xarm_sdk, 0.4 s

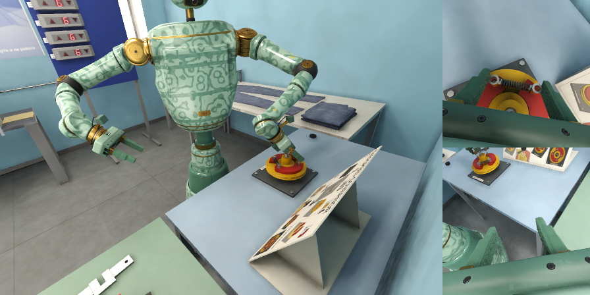R 387 -282 231, 21 79 -57, 96 -26 -1, 60. L 394 346 114, 8 70 -71, 99 -12 -1, 80. Base. Camera 1058 -93 590, -85 15 -50, 21 97 -7
right.set_servo_cartesian([387.1, -282.3, 230.9, -179.2, -55.3, 74.1])
right.set_gripper_position(467)
left.set_servo_cartesian([394.1, 345.8, 113.5, -179.3, -44.9, 82.5])
left.set_gripper_position(619)
base.move(0.0, 0.0, 0.0)

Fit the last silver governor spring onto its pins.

right.set_servo_cartesian([387.0, -282.2, 231.0, -179.2, -55.3, 74.1])
left.set_servo_cartesian([393.9, 346.3, 103.6, -179.3, -44.8, 82.5])
left.set_gripper_position(542)
base.move(0.0, 0.1, 0.0)
